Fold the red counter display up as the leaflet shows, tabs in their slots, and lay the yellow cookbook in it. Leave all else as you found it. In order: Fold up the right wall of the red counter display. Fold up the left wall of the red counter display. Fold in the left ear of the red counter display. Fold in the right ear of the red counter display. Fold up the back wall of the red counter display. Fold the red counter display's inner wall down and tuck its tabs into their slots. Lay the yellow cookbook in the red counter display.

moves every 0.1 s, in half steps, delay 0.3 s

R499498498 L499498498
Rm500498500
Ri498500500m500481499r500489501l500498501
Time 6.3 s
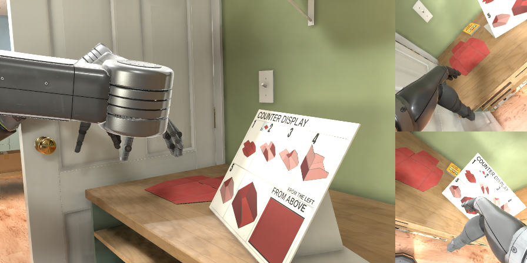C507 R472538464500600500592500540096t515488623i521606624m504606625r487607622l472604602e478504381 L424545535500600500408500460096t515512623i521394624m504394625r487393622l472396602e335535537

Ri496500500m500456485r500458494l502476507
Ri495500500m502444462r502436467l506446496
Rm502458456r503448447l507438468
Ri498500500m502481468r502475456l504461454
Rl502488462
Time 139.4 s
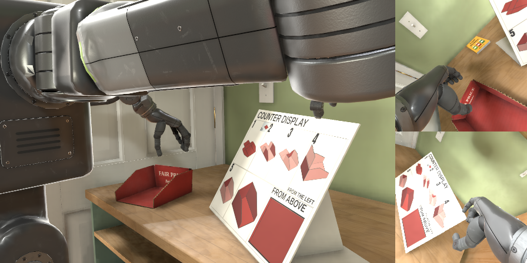C507 R551512407511598514558483580039t515509615i515585616m506544575r490540566l478539560e521489305 L479550546508600503408508463070t515496624i521411625m504411625r487410622l473410609e376509524

Le520558478
Le524558477
Le529560473
Le534558471
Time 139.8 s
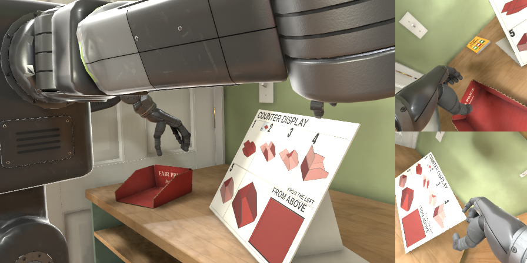C507 R551512407511598514558483580039t515509615i515585616m506544575r490540566l478539560e521489305 L479550546508600503408508463070t515496624i521411625m504411625r487410622l473410609e378521521

Le539556467
Le542556464
Le547554460
Le553548458
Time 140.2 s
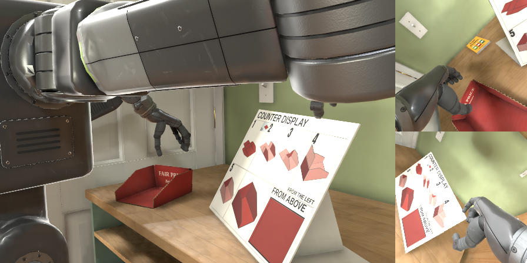C507 R551512407511598514558483580039t515509615i515585616m506544575r490540566l478539560e521489305 L479550546508600503408508463070t515496624i521411625m504411625r487410622l473410609e383533515

Le540532469
hold
hold
hold
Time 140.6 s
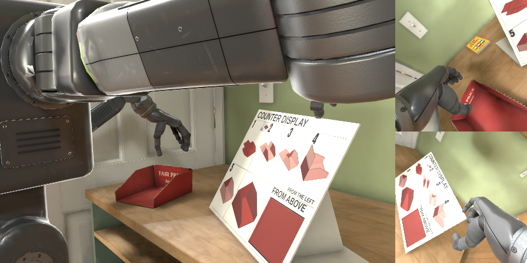C507 R551512407511598514558483580039t515509615i515585616m506544575r490540566l478539560e521489305 L479550546508600503408509463070t515496624i521411625m504411625r487410622l473410609e393543507

hold
L496498501
L494498502 B500500499
L492500503500498500500 B500500497
L492500503 B500500496
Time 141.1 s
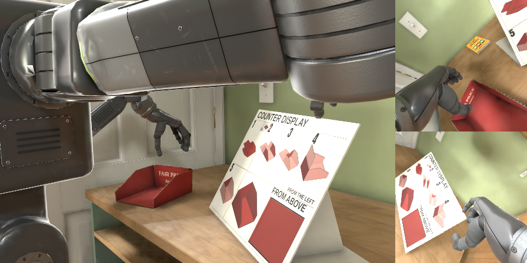C507 R551512407511598514558483580039t515509615i515585616m506544575r490540566l478539560e521489305 L479551546508600503408508463070t515496624i521411625m504411625r487410622l473410609e395545506

L489498504500498500500 B500500495
L487498505500498500500 B500500494
L485498505500498500500 B500500493
L483500506500496500500 B500500492
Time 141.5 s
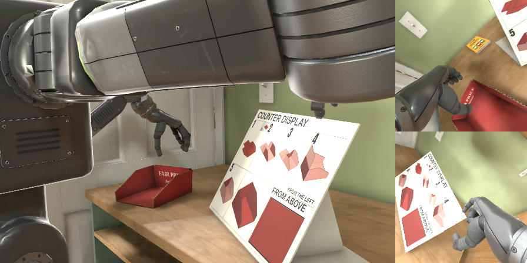C507 R551512406511598514558483580039t515509615i515585616m506544575r490540566l478539560e520489304 L479551546508600503408508463070t515496624i521411625m504411625r487410622l473410609e395545506

L479500507 B500500492
L477500508500496500500 B500500491
L475498509500496500500 B500500489
L474498509500494500500 B500500488
